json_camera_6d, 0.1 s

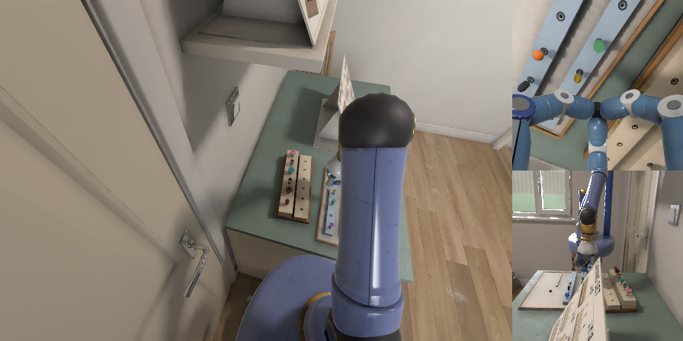R 286 48 809, 0 60 80, -97 -19 14, 7, tips 0 -12 132, 10 6 132, -10 6 132. Base. Camera 782, 0 -60 -80
{"arm": {"position": [0.286, 0.048, 0.809], "rotation": [-0.234, 0.781, -0.580, -0.972, -0.186, 0.141], "gripper": 0.007, "thumb": [0.000, -0.012, 0.132], "index": [0.010, 0.006, 0.132], "middle": [-0.010, 0.006, 0.132]}, "base": [0.000, 0.000, 0.000]}

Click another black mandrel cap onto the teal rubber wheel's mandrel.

{"arm": {"position": [0.240, 0.021, 0.815], "rotation": [-0.219, 0.784, -0.581, -0.976, -0.174, 0.134], "gripper": 0.000, "thumb": [0.000, -0.010, 0.130], "index": [0.007, 0.003, 0.130], "middle": [-0.007, 0.004, 0.130]}, "base": [0.000, 0.000, 0.000]}
